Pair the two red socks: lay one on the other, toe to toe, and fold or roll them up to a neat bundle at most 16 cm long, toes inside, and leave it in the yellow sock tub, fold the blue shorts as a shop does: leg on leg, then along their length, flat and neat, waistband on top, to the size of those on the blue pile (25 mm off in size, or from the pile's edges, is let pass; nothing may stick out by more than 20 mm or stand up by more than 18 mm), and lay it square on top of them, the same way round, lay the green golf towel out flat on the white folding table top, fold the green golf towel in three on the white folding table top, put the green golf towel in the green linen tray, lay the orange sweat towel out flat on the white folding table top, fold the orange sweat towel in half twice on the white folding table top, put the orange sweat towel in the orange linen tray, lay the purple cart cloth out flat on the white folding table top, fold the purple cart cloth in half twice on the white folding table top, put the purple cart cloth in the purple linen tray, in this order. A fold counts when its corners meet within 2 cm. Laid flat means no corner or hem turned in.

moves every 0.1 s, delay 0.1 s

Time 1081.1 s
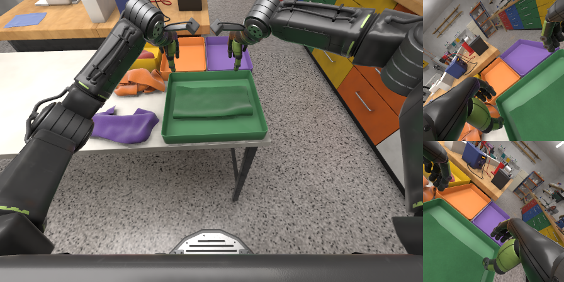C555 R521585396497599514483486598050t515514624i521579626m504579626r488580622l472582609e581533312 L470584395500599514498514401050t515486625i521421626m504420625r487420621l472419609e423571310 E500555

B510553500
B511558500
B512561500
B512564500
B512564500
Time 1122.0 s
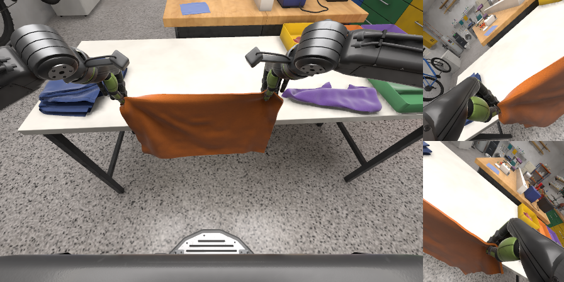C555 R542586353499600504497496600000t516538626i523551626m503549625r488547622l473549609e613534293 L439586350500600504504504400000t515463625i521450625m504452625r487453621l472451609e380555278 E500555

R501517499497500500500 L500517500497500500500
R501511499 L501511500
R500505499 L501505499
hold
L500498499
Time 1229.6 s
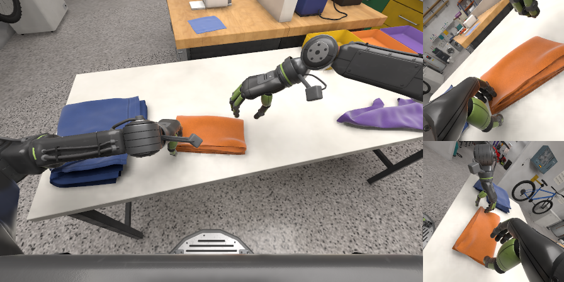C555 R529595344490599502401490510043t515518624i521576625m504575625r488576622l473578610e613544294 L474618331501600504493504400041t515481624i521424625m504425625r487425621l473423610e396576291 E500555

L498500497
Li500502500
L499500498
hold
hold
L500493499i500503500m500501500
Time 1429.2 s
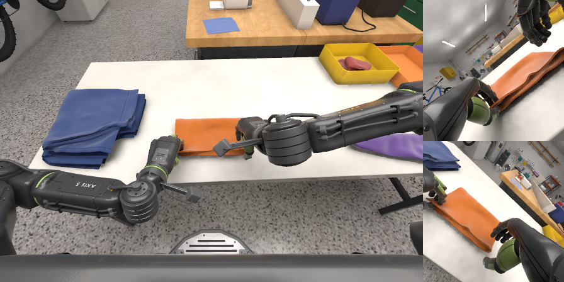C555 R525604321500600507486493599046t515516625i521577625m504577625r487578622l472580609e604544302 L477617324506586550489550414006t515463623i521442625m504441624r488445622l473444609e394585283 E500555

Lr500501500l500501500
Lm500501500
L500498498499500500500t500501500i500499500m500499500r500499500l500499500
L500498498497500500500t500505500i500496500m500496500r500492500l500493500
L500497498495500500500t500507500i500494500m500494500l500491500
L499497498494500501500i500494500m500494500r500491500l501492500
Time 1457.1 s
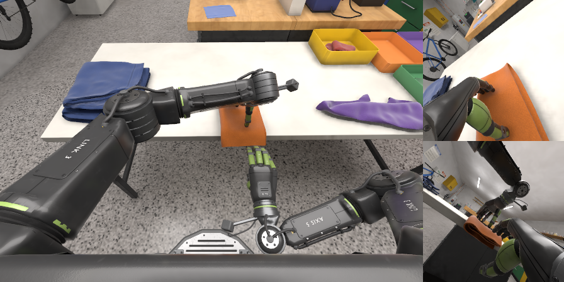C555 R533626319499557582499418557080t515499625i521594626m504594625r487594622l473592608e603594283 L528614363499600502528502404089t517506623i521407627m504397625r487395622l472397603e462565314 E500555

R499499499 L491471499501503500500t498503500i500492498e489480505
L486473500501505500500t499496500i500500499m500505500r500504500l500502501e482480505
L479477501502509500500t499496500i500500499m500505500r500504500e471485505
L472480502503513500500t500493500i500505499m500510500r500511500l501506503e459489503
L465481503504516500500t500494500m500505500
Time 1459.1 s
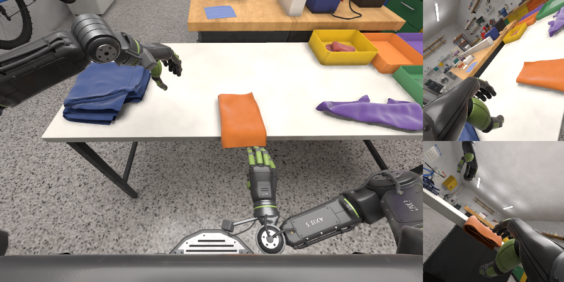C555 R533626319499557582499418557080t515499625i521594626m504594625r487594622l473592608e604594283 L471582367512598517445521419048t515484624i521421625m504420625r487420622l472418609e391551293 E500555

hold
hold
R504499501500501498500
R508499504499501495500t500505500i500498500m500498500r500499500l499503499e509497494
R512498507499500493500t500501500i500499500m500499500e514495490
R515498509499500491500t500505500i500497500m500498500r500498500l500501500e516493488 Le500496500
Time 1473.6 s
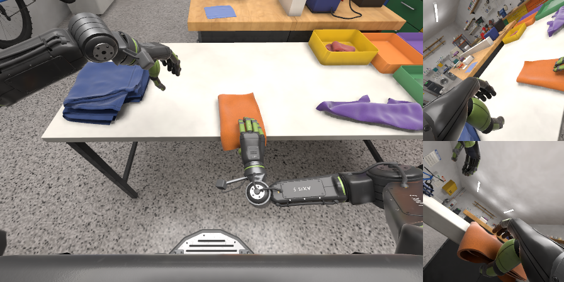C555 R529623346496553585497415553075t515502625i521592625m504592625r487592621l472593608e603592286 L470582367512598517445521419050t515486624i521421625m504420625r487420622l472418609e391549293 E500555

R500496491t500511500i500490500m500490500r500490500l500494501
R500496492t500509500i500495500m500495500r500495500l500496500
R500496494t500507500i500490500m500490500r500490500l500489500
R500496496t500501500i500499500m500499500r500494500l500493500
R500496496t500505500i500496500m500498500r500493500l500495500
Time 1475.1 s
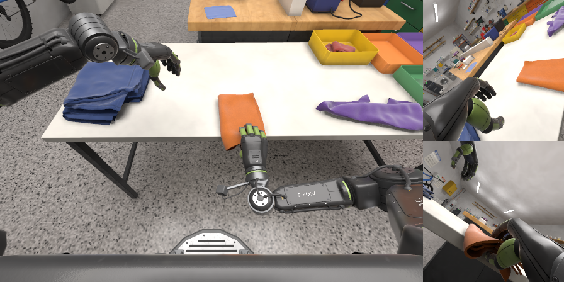C555 R529620341496553585497415553024t515528624i521567625m504567625r487565621l472567609e604592284 L470582367512598517445521419050t515486624i521421625m504420625r487420622l472418609e391549293 E500555

Rt500507498i500496499m500498499r500496500l501496500
Rt500512497i500494499m500497499
Rt501513496i500493498
hold
Rt501507498m500498499r500498500l500499500
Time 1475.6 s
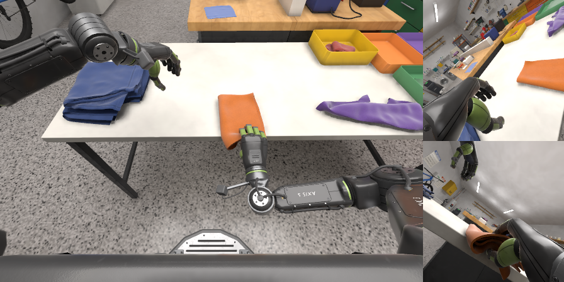C555 R529620341496553585497415553012t515536623i521563625m504564625r487561622l473563609e604592284 L470582367512598517445521419050t515486624i521421625m504420625r487420622l472418609e391549293 E500555

hold
R501499500
Ri500495499m500498500
hold
R500499499l500499500
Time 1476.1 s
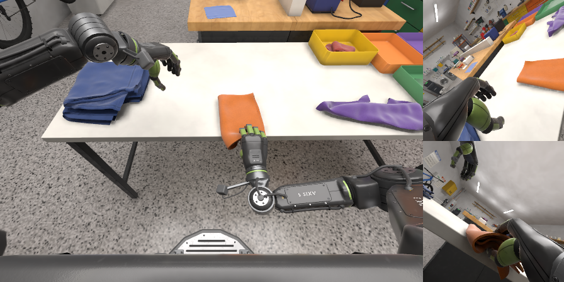C555 R529620341496553585497415553011t516537622i521563625m504563625r487560622l473562609e604592284 L470582367512598517445521419050t515486624i521421625m504420625r487420622l472418609e391549293 E500555

Rm500497499r500498500
Rt501507498i500495499
hold
hold
Ri499494498l500499500
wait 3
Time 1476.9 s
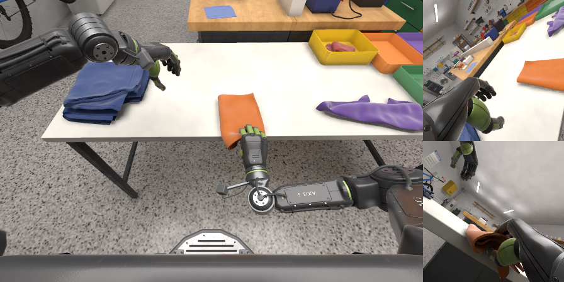C555 R529620341496553585497415553010t516537623i521562625m504563625r487559622l473560609e604592284 L470582367512598517445521419050t515486624i521421625m504420625r487420622l472418609e391549293 E500555

R500495499
R501490499500500501500e501495504
R501486500
R501483501
R501480502
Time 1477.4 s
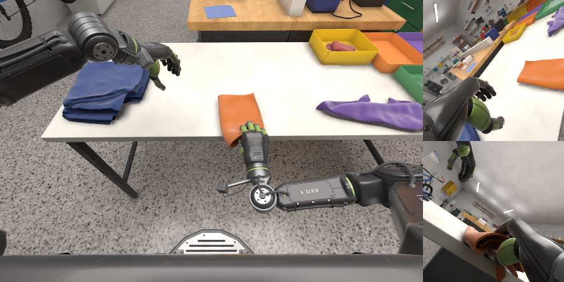C555 R529616341496553585498415553010t516537623i521562625m504562625r487559622l473560609e605590285 L470582367512598517445521419050t515486624i521421625m504420625r487420622l472418609e391549293 E500555

R501479503
R500479503
R500480504
R501480506e502489506
R501480507e502488507
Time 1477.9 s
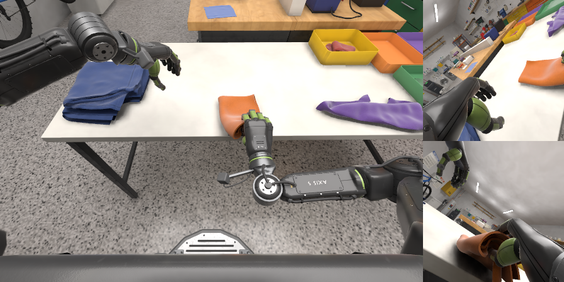C555 R529605344496553585498415553010t516538623i521562625m504562625r487559622l473560609e607586287 L470582367512598517445521419050t515486624i521421625m504420625r487420622l472418609e391549293 E500555

R500480508e501489506
R500480509
R500480509
R500480509
R500480509
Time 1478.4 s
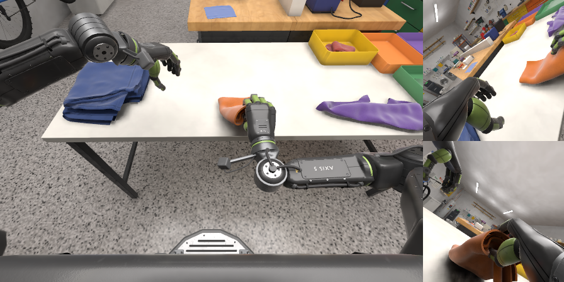C555 R529594350496553585498415553010t516538623i521562625m504562625r487559622l473560609e608580290 L470582367512598517445521419050t515486624i521421625m504420625r487420622l472418609e391550293 E500555

R500481509
R500482509501500500500e500489506
R500481509e500489507
R500482510502500500500e500491505
R500483510e499492504
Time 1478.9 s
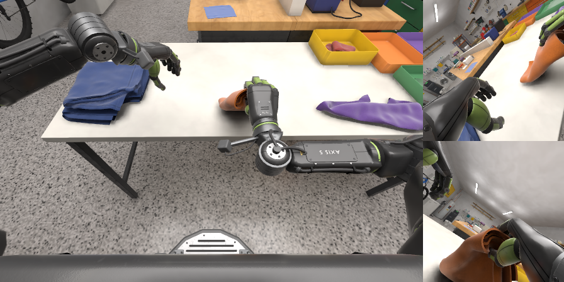C555 R529585355496553585498415552010t516538622i521562625m504562625r487559622l473560609e608575293 L470582367512598517445521419050t515486624i521421625m504420625r487420622l472418609e391549293 E500555

R501483509502500500500e499492504
R501487507e500494503
R501489505501500500500e499495502
R500492503
R500496501501500501500
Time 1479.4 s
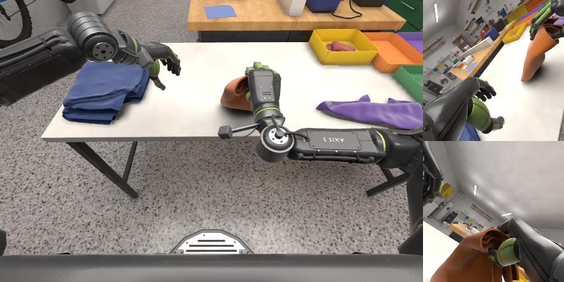C555 R529578359496551586498414551010t516538622i521562625m504562625r487559622l473560609e608571294 L470582367512598517445521419050t515486624i521421625m504420625r487420622l472418609e391549293 E500555

hold
hold
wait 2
R500495501
R501490503501500499500
R502485506
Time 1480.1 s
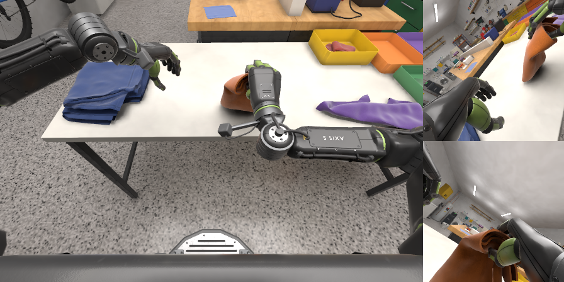C555 R529577360496550586498413550010t516538622i521562625m504562625r487559622l473560609e608571295 L470582367512598517445521419050t515486624i521421625m504420625r487420622l472418609e391549293 E500555

R502483508502500500500
R503481509
R504479510502500500500e502487503
R506478510
R506478510502500500500
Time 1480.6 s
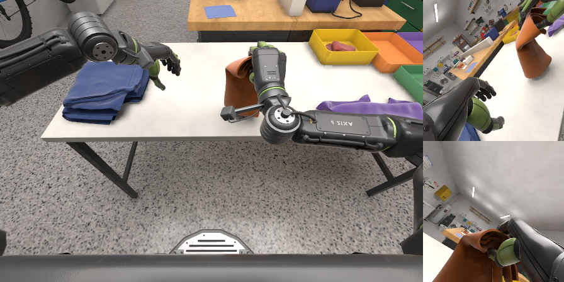C555 R530567366496548588498412548010t516538622i521562625m504562625r487559622l473560609e609566296 L470581367512598517445521419050t515486624i521421625m504420625r487420622l472418609e391549293 E500555

R506478509
R507479508502500500500
R508478508
R509478508e504487498
R510478507502500500500e505486497
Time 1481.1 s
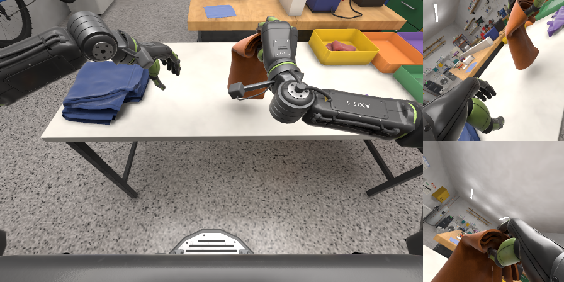C555 R534556371496546589498411546009t516538622i521562625m504562625r487559622l473560609e611560295 L470581367512598517445521419050t515486624i521421625m504420625r487420622l472418609e391549293 E500555

R511479506
R510483505501500500500
R509484504
R507488503501500500500
R505492501
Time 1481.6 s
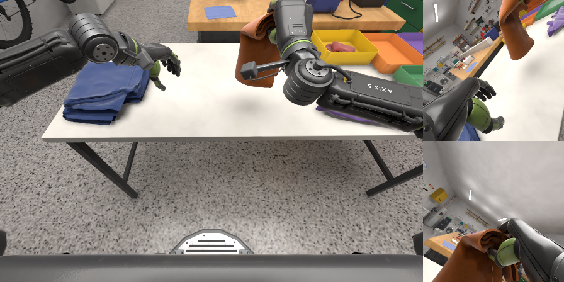C555 R540547375496544590498410544009t516538622i521562625m504562625r487559622l473560609e614555293 L470582367512598517445521419050t515486624i521421625m504420625r487420622l472418609e391550293 E500555

hold
hold
hold
hold
hold
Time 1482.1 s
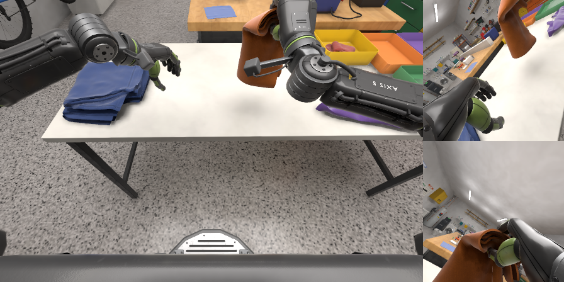C555 R540546375496544590498410544009t516538622i521562625m504562625r487559622l473560609e615554292 L470582367512598517445521419050t515486624i521421625m504420625r487420622l472418609e391550293 E500555

R499498499
hold
hold
hold
B500499500
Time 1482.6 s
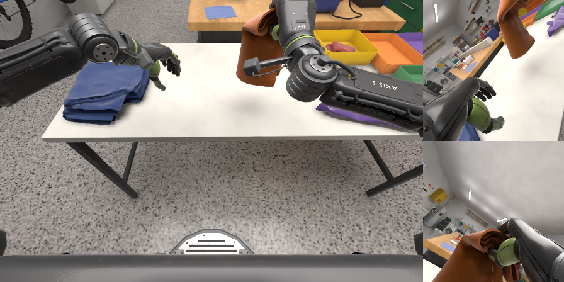C555 R540546375496544590498410544009t516538622i521562625m504562625r487559622l473560609e614554293 L470582367512598517445521419050t515486624i521421625m504420625r487420622l472418609e391550293 E500555

B502496500
B504490500
B505484500
L503499500500500500500 B507479500
B510473500
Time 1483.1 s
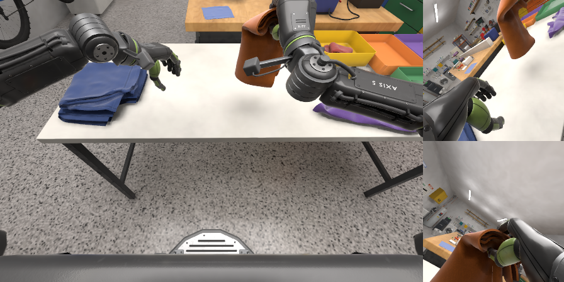C555 R540546375496544590498410544009t516538622i521562625m504562625r487559622l473560609e614554292 L471582367512598517445521419050t515486624i521421625m504420625r487420622l472418609e390550293 E500555

L501499499 B512467500
B513463500
B515458500
R501499498 B517453501
B518449501
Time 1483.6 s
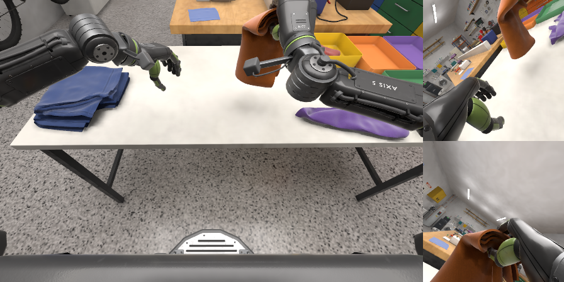C555 R540545375496544590498410544009t516538622i521562625m504562625r487559622l473560609e612554292 L471582367513598517445522419050t515486624i521421625m504420625r487420622l472418609e389550292 E500555

B519446500
B520443500
B521439500
B522437500
B523435500
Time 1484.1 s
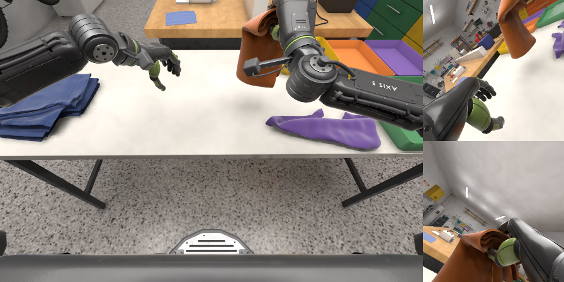C555 R540546375496544590498410544009t516538622i521562625m504562625r487559622l473560609e611554291 L470582367513598517445522419050t515486624i521421625m504420625r487420622l472418609e387550292 E500555

B524433500
B524432500
B524432501
B525432501
B525431500
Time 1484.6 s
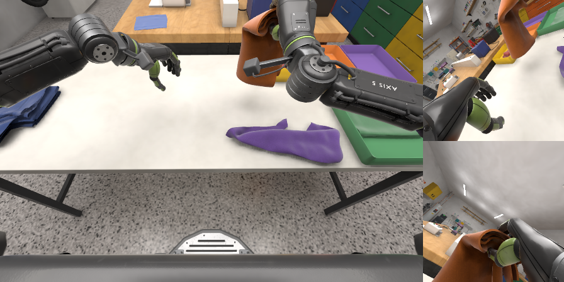C555 R540546375496544590498410544009t516538622i521562625m504562625r487559622l473560609e610554291 L470582367512598517445521419050t515486624i521421625m504420625r487420622l472418609e387550291 E500555

B524432500
B523434500
B522436500
B522438500
B521441501
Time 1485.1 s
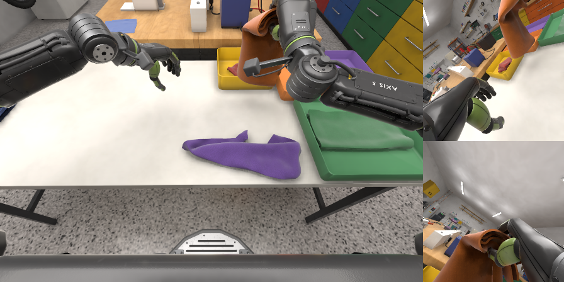C555 R540546375496544590498410544009t516538622i521562625m504562625r487559622l473560609e611554291 L470582367512598517445521419050t515486624i521421625m504420625r487420622l472418609e387550291 E500555

B520445501
B518449500
B517452500
B515456500
B514461500
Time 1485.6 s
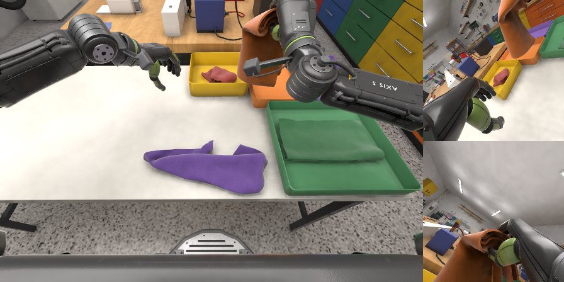C555 R540546375496544590498410544009t516538622i521562625m504562625r487559622l473560609e612554291 L470582367512598517445521419050t515486624i521421625m504420625r487420622l472418609e388550292 E500555

B512466500
B510471500
B508476500
B507482500
B505488500
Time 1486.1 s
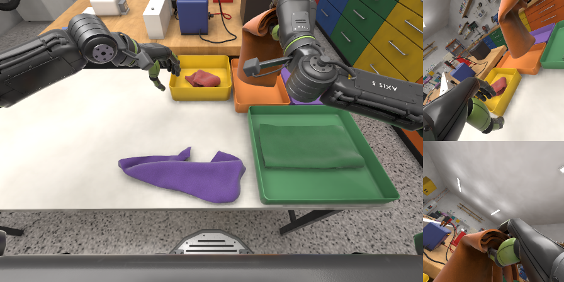C555 R540546375496544590498410544009t516538622i521562625m504562625r487559622l473560609e613554292 L470582367512598517445521419050t515486624i521421625m504420625r487420622l472418609e389550292 E500555

B502494500
hold
hold
hold
hold
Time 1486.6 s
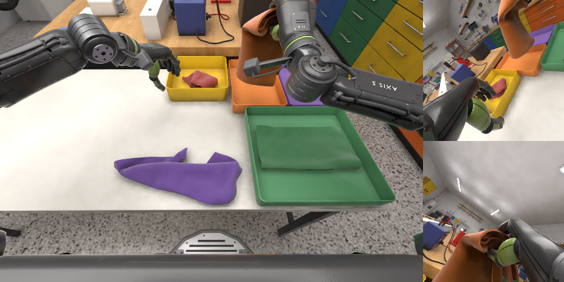C555 R540545375496544590498410544009t516538622i521562625m504562625r487559622l473560609e615554293 L470582367512598518445521419050t515486624i521421625m504420625r487420622l472418609e391550293 E500555

hold
hold
hold
R499498498
hold
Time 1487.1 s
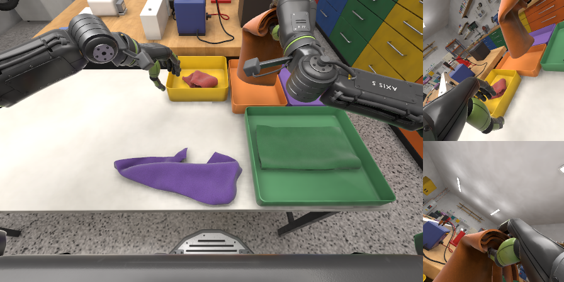C555 R540546375496544590498410544009t516538622i521562625m504562625r487559622l473560609e614554293 L470582367512598517445521419050t515486624i521421625m504420625r487420622l472418609e390550293 E500555

hold
hold
hold
hold
hold
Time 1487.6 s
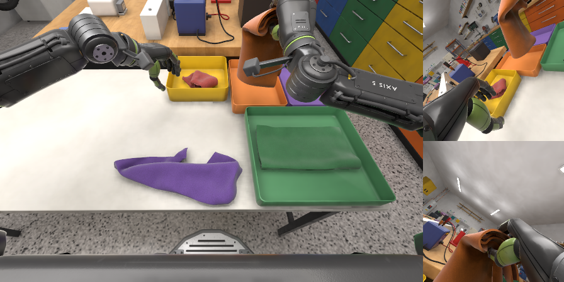C555 R540546375496544590498410544009t516538622i521562625m504562625r487559622l473560609e614554293 L470582367512598517445521419050t515486624i521421625m504420625r487420622l472418609e391550293 E500555

hold
hold
hold
hold
hold
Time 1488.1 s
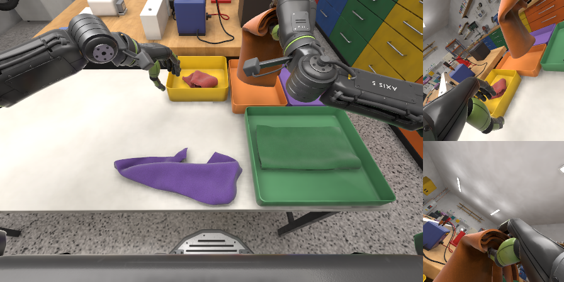C555 R540546375496544590498410544009t516538622i521562625m504562625r487559622l473560609e614554293 L470582367512598517445521419050t515486624i521421625m504420625r487420622l472418609e391550293 E500555

hold
hold
hold
hold
hold
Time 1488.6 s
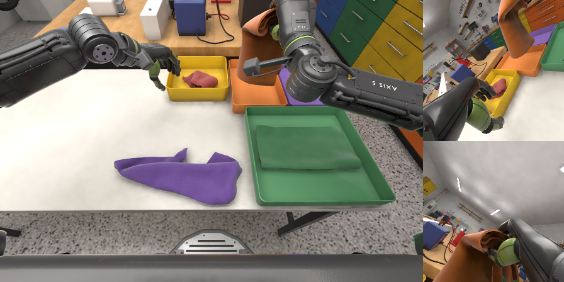C555 R540546375496544590498410544009t516538622i521562625m504562625r487559622l473560609e614554293 L470582367512598517445521419050t515486624i521421625m504420625r487420622l472418609e391550293 E500555

hold
hold
hold
hold
hold
